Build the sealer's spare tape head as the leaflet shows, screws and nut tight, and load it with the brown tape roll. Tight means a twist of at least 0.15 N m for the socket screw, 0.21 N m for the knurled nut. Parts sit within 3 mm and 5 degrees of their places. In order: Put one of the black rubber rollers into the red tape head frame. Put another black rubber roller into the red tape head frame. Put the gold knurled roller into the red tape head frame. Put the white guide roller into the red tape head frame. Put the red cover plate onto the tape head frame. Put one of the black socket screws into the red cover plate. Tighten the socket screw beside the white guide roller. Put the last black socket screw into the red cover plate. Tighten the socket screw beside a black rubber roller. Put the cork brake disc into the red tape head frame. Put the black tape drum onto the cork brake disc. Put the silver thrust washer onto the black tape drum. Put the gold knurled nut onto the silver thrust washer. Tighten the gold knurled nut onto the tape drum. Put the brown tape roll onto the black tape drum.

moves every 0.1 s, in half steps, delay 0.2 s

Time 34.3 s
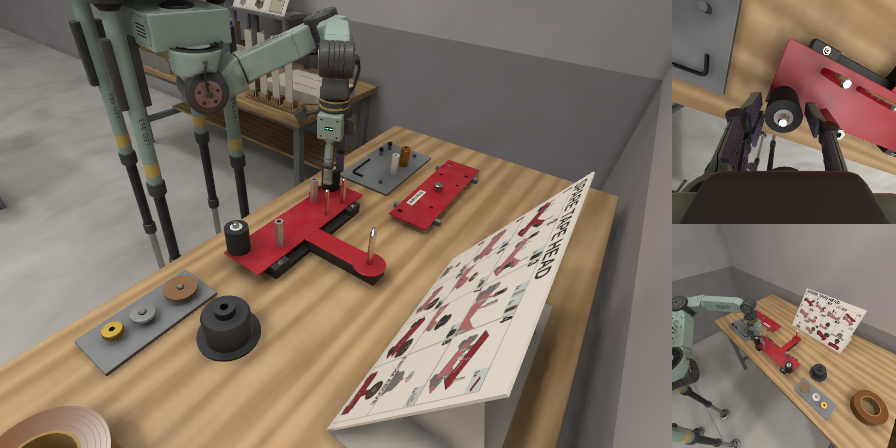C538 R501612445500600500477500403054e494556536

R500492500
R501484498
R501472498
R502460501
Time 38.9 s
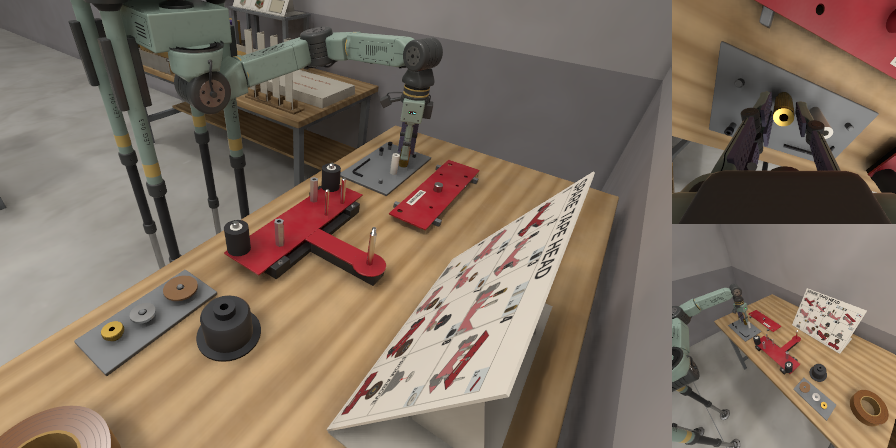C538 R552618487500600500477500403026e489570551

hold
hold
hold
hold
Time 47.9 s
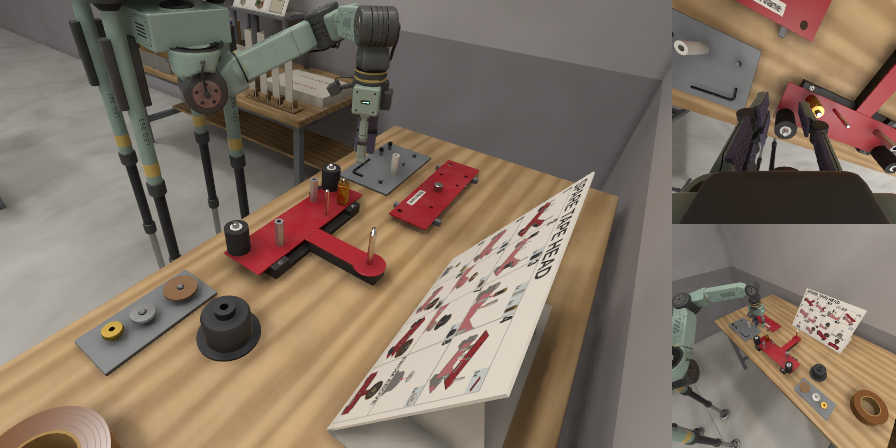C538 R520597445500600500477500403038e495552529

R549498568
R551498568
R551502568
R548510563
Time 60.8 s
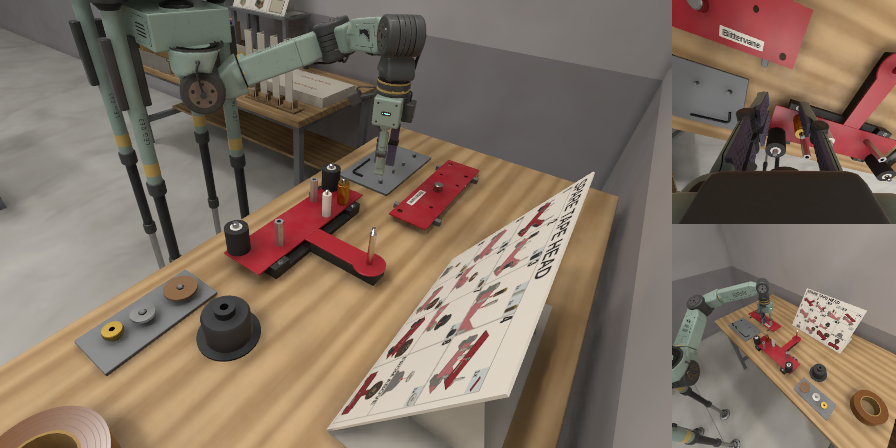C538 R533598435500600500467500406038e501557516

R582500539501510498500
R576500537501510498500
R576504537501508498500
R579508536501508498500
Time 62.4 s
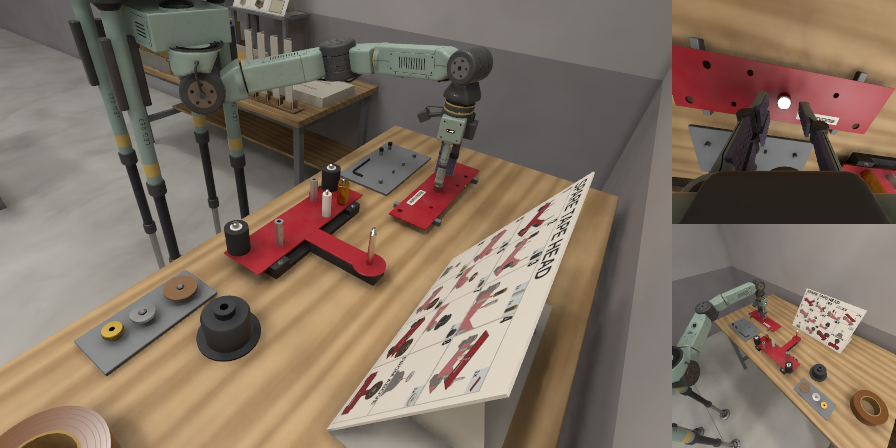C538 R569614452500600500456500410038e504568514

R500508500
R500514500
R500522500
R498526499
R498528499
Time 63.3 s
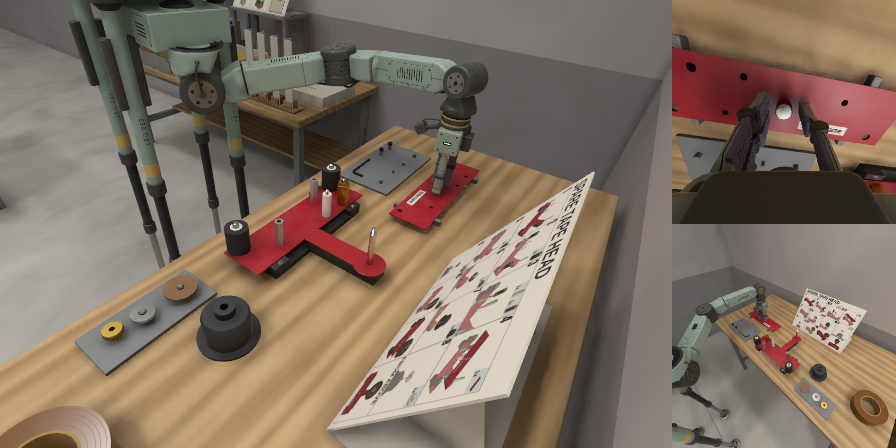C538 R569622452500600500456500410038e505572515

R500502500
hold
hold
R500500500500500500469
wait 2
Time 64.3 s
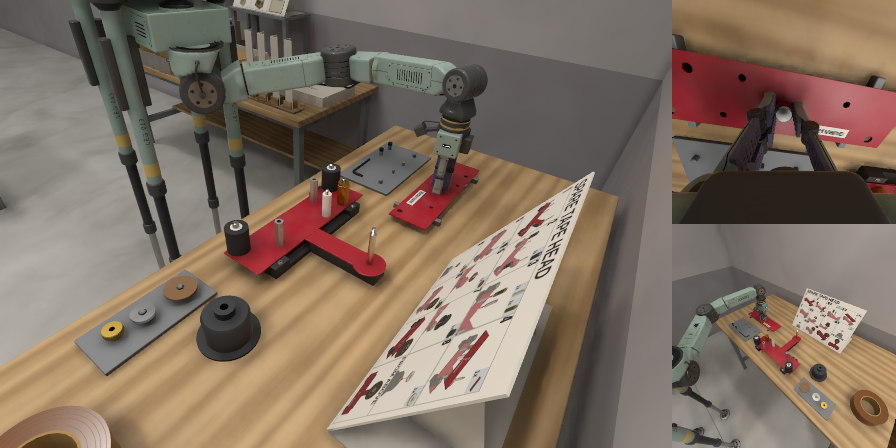C538 R569622452500600500456500410021e505573515

hold
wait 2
R498494499
R498488499
R500476500
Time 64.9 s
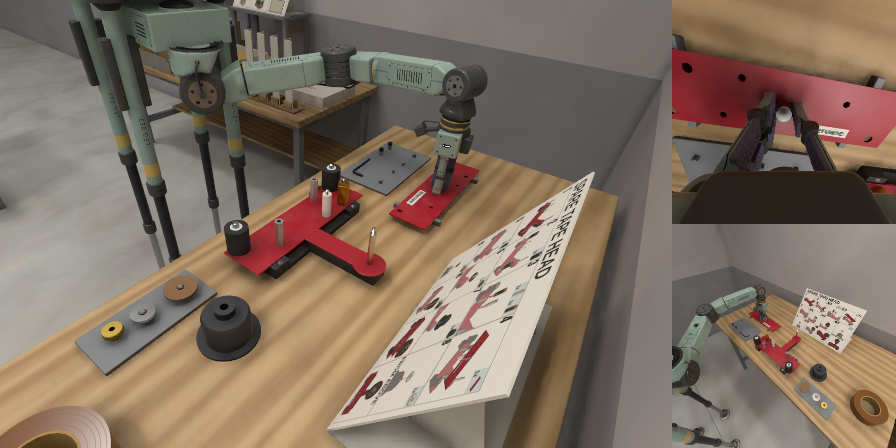C538 R568622452500600500456500410021e505572515

R502468501
R502460501
R502454501
R500444500
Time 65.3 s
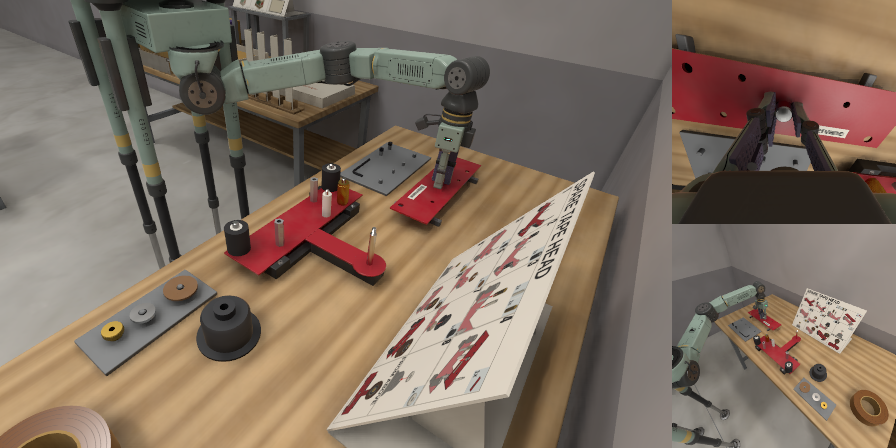C538 R569618452500600500456500410021e505571515

R498438499
R493430495
R482430492
R460446480
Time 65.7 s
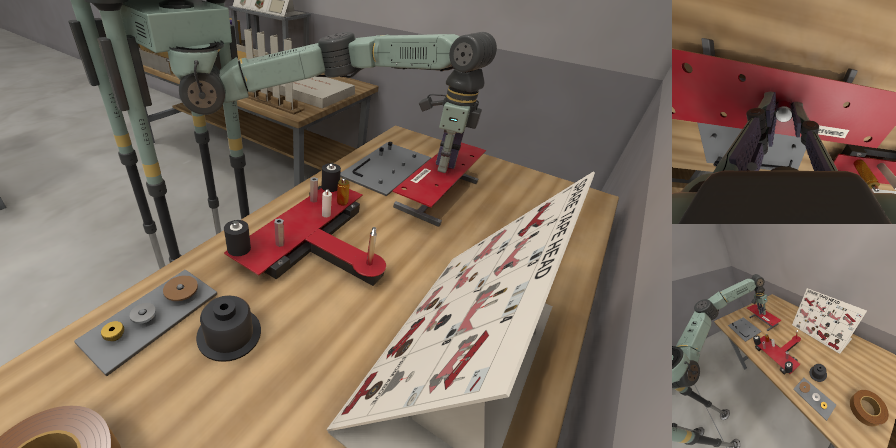C538 R568605452500600500456500410021e504565512

R441466469
R431482466
R430492465
R428498464
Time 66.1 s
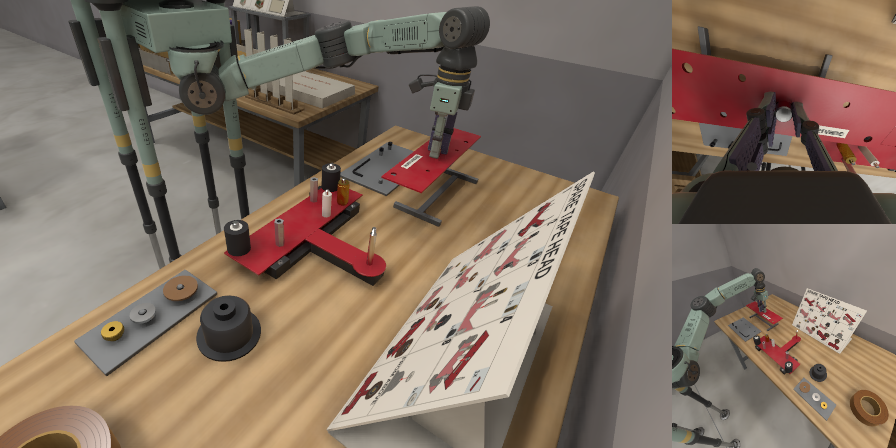C538 R557595446501600500456500410021e502558514

R427498466
R427498466e494488506
R424498463
R424500463
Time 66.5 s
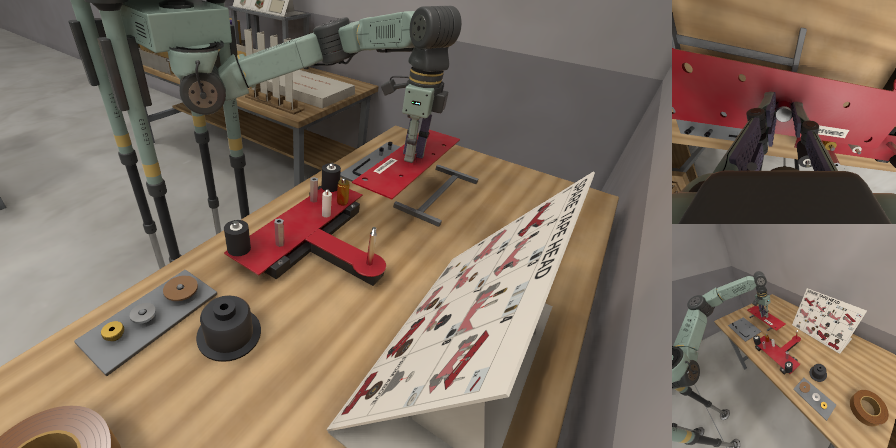C538 R543595439501600500456500410021e501558516

R424498463
R425498466
R427498466
R426498464
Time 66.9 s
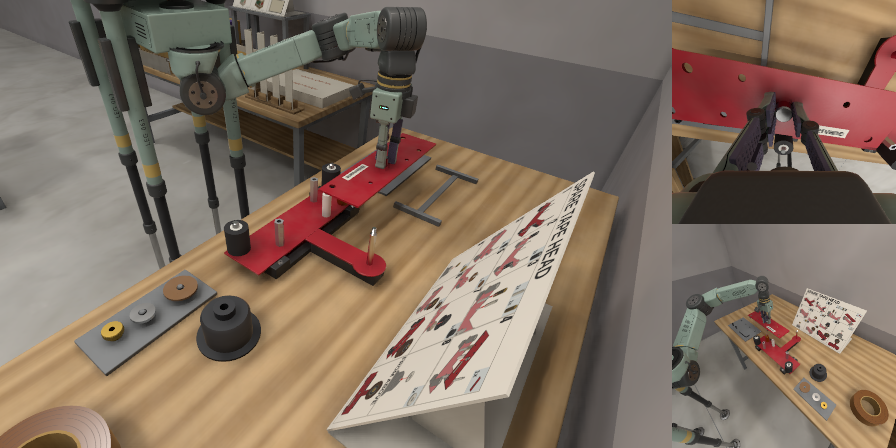C538 R525595430501600500456500410021e500555515

R426498464
R427498466
R426498464
R428498464
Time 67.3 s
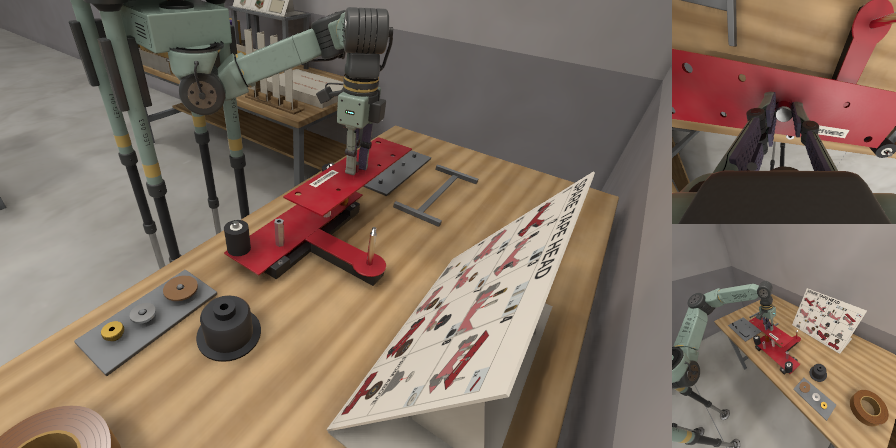C538 R508595423501600500456500410021e500553511

R430500465
R438498470e495484471
R448496474
R455502478
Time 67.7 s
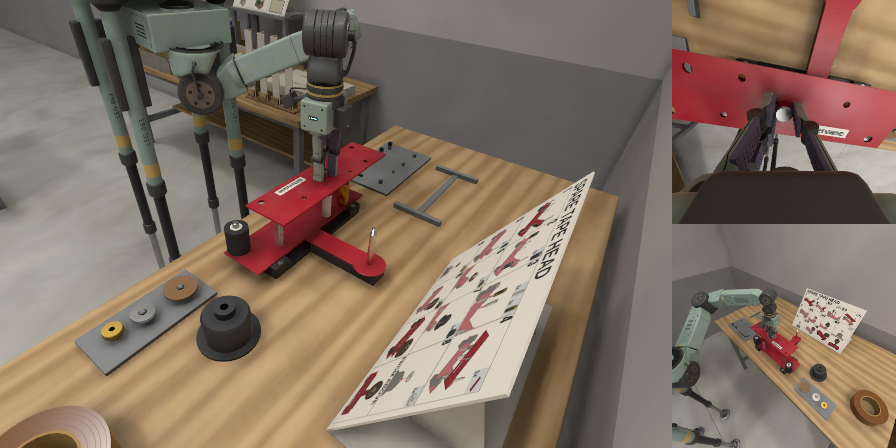C538 R494596415500600500456500410021e500550504

R464510481
R477518488
R487520494
R497516497
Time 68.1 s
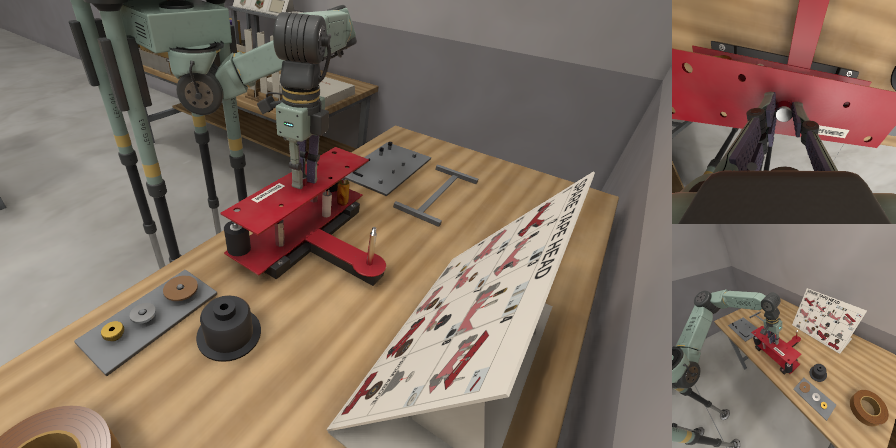C538 R486597411500600500456500410021e499549500

R501510498
R500504500
hold
hold
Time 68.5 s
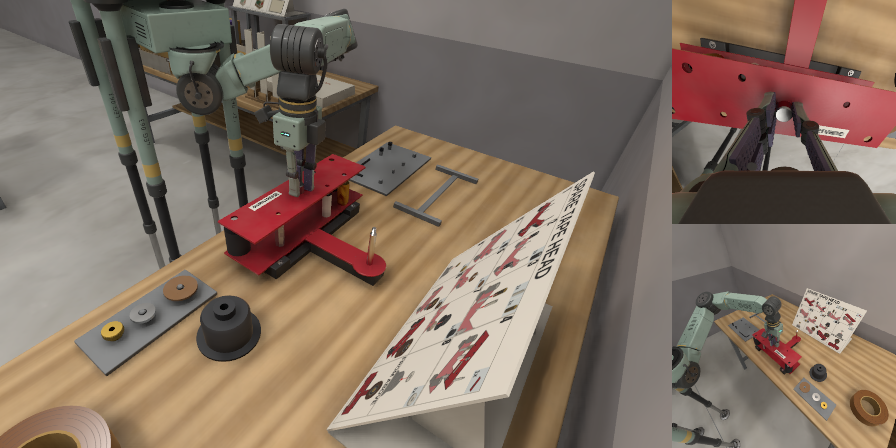C538 R485601410500600500456500410021e500551499

hold
R499498502
R501500504
R501502504
R501504503
R500504500
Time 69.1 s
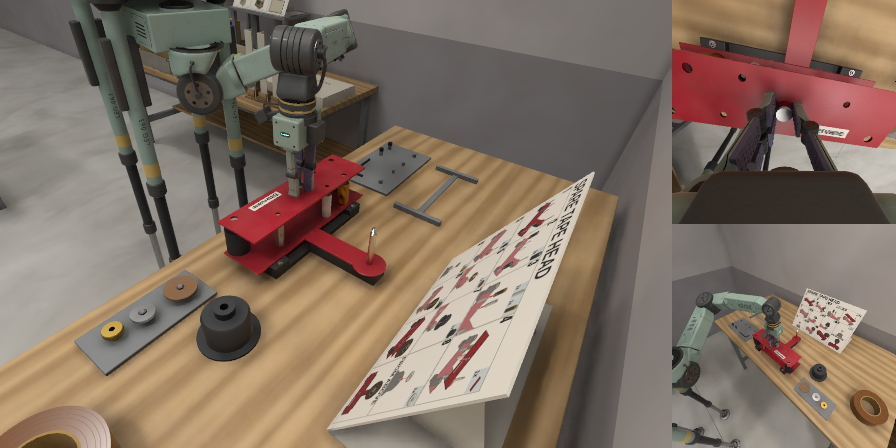C538 R485601411500600500456500410021e500551500

R500504500
R500502500
R500502500
R500502500
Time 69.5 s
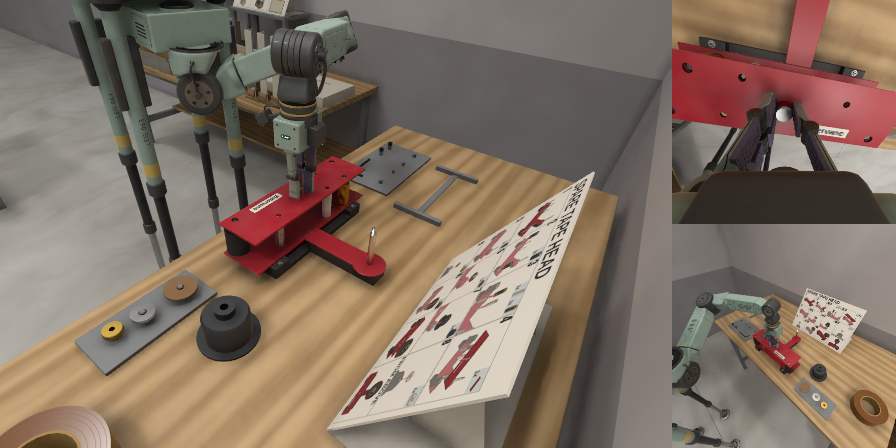C538 R485603411500600500456500410021e500552500

R500504500
R499504502
R499502502
R499502502
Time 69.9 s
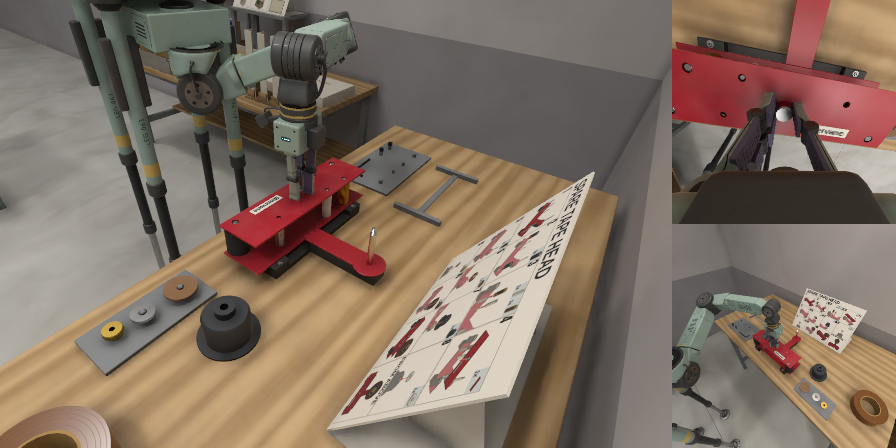C538 R485604411500600500456500410021e501553500

R500504500
R500504500
hold
hold
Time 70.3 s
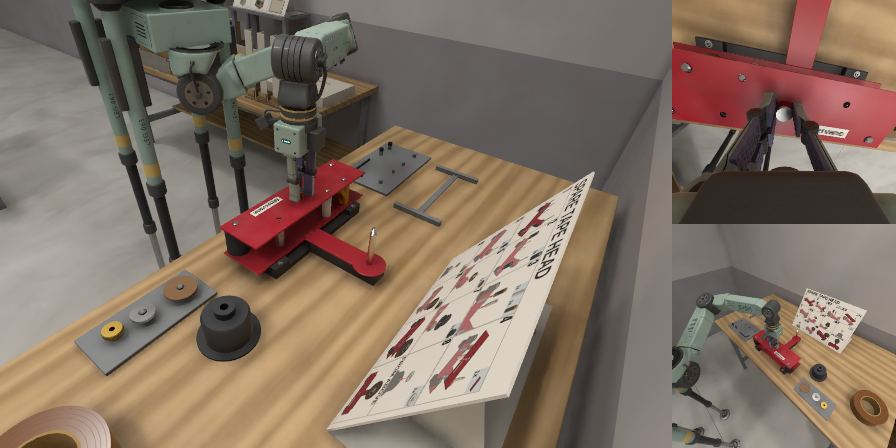C538 R485604411500600500456500410021e501553500

R500498500
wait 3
R500500500500500500515
R500500500500500500510
hold
hold
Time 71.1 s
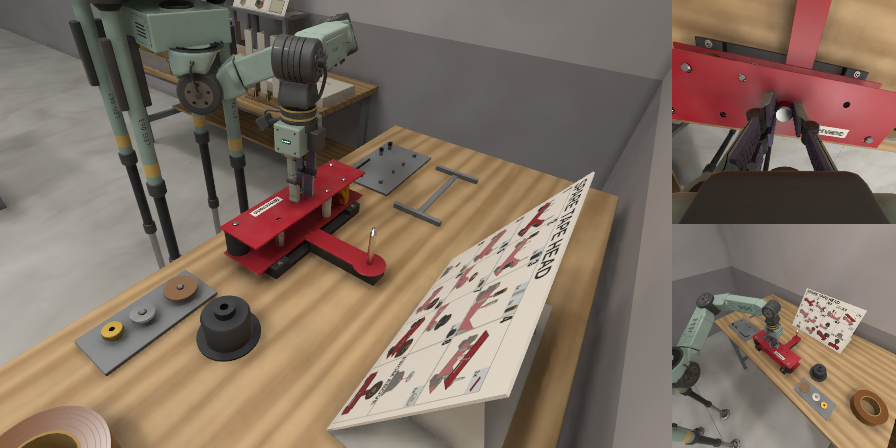C538 R485604411500600500456500410024e501553500

hold
hold
R500494500
R502484501
R501472503
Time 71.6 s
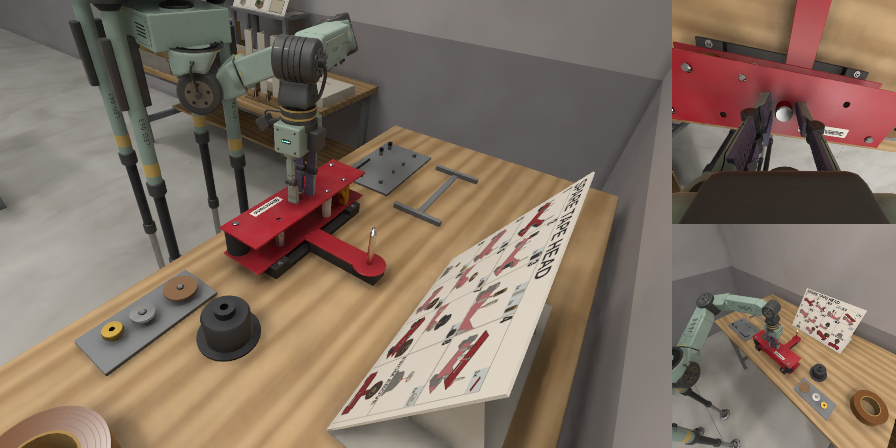C538 R485604411500600500456500410031e501553500

R504464508
R515466524
R525476543500496500500
R535490559500490500500
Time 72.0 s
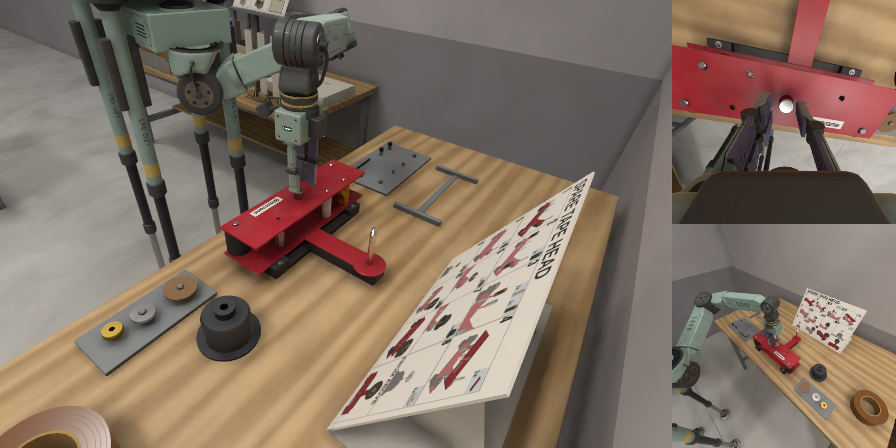C538 R487597414500600500456500410031e500550502

R542500569500486500500
R545502573500482500500
R545502577502482501500
R545500577502482501500
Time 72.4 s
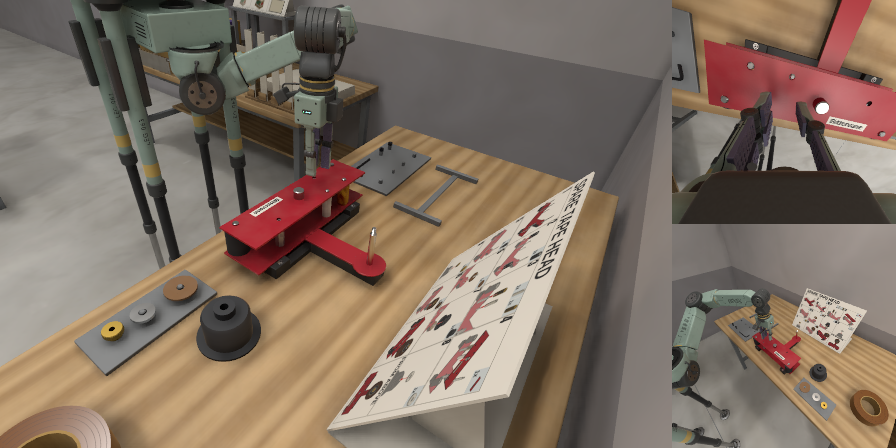C538 R495596428500600499465499406031e498552517

R543498576502482501500e478502571
R543498578502482501500
R545500579500482500500
R545500579500482500500
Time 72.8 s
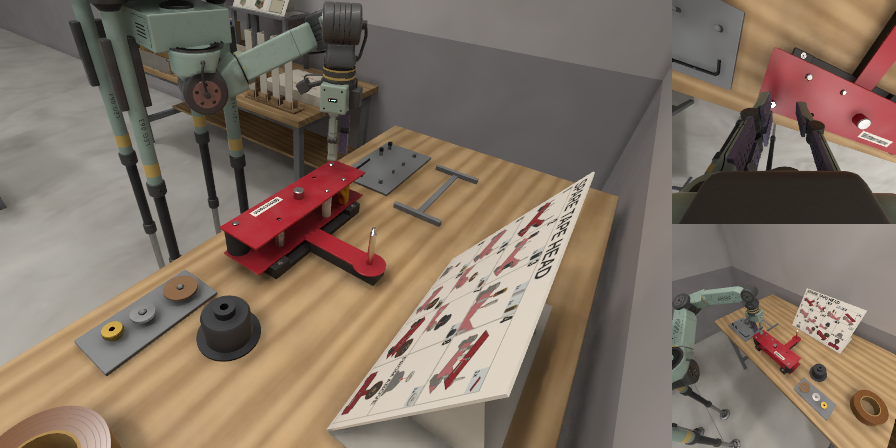C538 R505596445500600500478500402031e494553533

R543502576502482501500
R544502574503482499500
R547504578501480498500
R547502580500480500500
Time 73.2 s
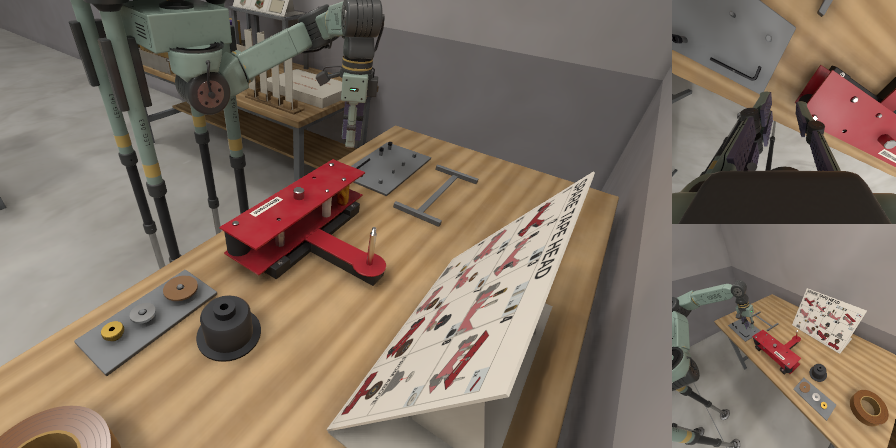C538 R513596460500600500490500400031e490556543

R545502577502482501500e470504543
R543500576503482499500
R542500574501482498500
R542508576500482500500
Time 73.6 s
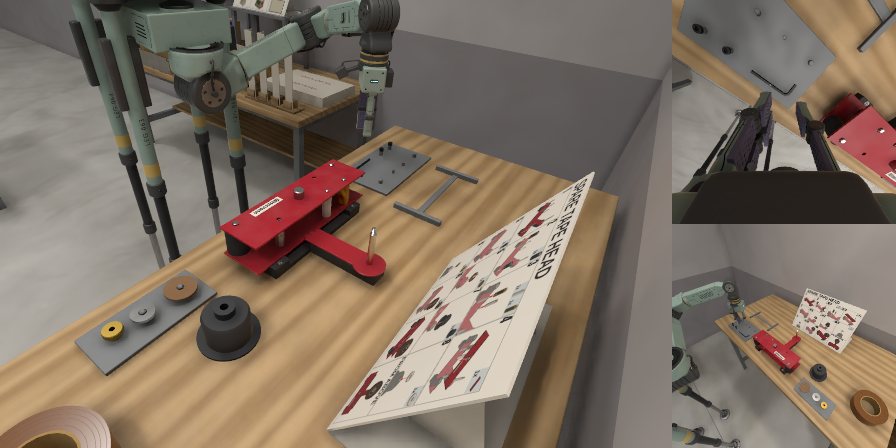C538 R525596479500600500507500400031e482558556

R542520574502482501500
R537536559502488501500e481510523
R531548546e478496520
R521552532501498498500
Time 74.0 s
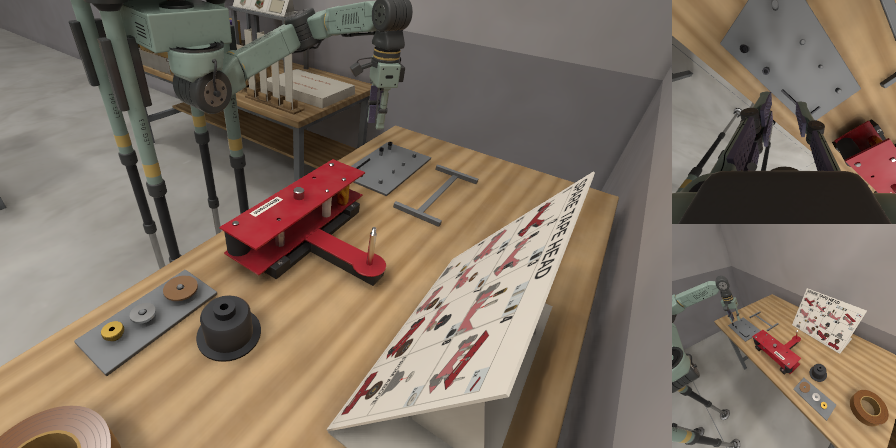C538 R533601495499600500519500402031e477561562

R516550522
R511544512
R506536508e498512506
R504522506
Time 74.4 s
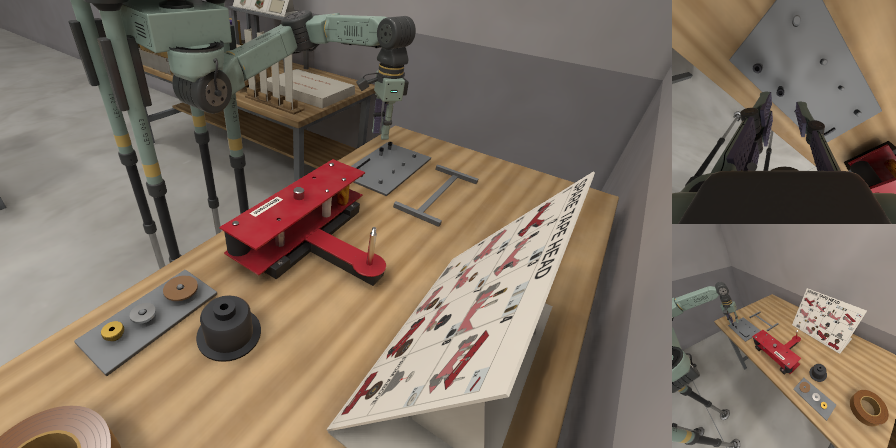C538 R537611500500600500520500402031e475563564

R502514505
hold
R500502500
hold
